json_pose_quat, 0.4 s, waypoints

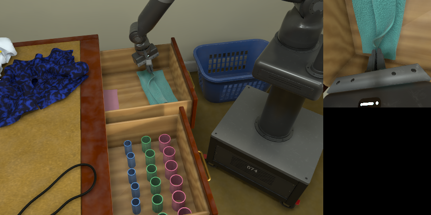R 584 284 58, -9 -21 -97, 41 89 -23, 3. Camera -87 1171 977, 39 -57 -73, -83 -56 0
{"arm": {"position": [0.584, 0.284, 0.058], "rotation": [0.022, -0.211, -0.971, 0.112], "gripper": 0.003}}

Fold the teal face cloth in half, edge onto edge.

{"arm": {"position": [0.577, 0.263, 0.040], "rotation": [0.022, -0.203, -0.971, 0.125], "gripper": 0.000}}
